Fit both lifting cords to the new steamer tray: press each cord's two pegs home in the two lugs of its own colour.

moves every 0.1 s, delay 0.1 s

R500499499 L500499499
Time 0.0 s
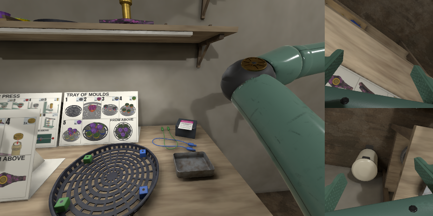C519 R611549318499600500412499453110e541512315 L364557274499600500412499453110e430529267 E472519

E510507
E535525
E568547
E595566
E604573
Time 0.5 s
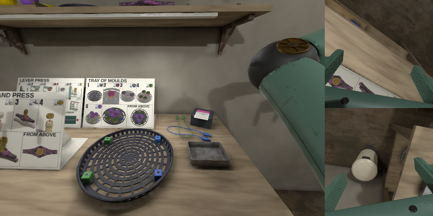C526 R625546297499600500405499469110e556509307 L374554296499600500405499469110e438526278 E482526

E593565
E563544
hold
hold
R500500499
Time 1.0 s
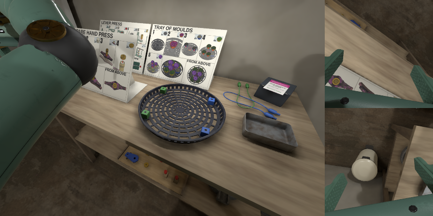C542 R642540246499600500400499507110e581503281 L409548339499600500400499507110e461520298 E504542

hold
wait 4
L497498499500499501500
L493495498500498503500
L489492496501498505500
L486489495501497506500
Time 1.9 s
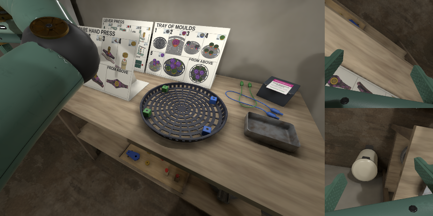C542 R642540245499600500400499507110e582503280 L408547339497600500400497506110e461520299 E505542

L482486494501496507500
L479483493501495509500e492505504
L477480491500494511500
L475477489500493513500
L474473487500493515500e490505504
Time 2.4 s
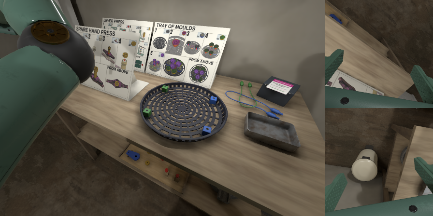C542 R642540245499600500400499507110e582503280 L398539336482598501402482498110e458521300 E505542

L474469485500492516500e489506504
L475466483500491518500e488507505
L477463481499491520500e488509505
L480460480498490521500e488509504
L484457479498489522500e486509504
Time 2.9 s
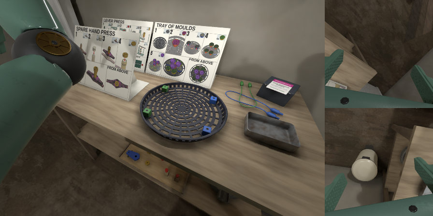C542 R642540245499600500400499507110e582503280 L384522328453588495414453484110e452524302 E505542

L490455479497489524500e486512504
L496453479496489526500e486513504
L503453480495489527500e486513504
L510453482495488528500e484513504
L518455486494488529500e483514503
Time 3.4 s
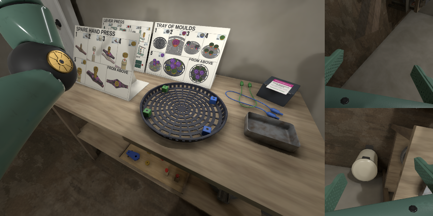C542 R642540245499600500400499507110e582503280 L380497317421558478448419473110e445529305 E505542

L526458490492488530500e483515503
L534462494491488531500e483517502
L542468500491488532500e482519501
L548476505490488533500e481518501
L553485511489489533500e481520500
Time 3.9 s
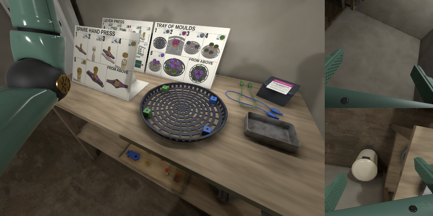C542 R642540245499600500400499507110e582503280 L393477313410510457499402479110e436537306 E505542

L557495516488489533500e481520499
L558502510486480531500e476517497
L550504490487462522500e471508496
L540504474494449510500e469499494
L536508473502445502500e469493493
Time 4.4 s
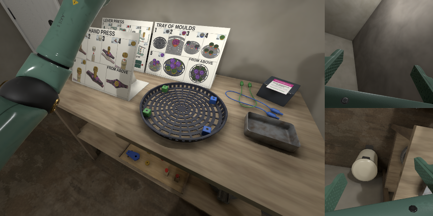C542 R642540245499600500400499507110e581503280 L424472316445448434556419517110e424546305 E505542

L537515482508445499500e471491493
L536522493513447499500e471491491
L538526494521449504500e467486488
L543533487533451513500e458479480
L540544487543453521500e451472472
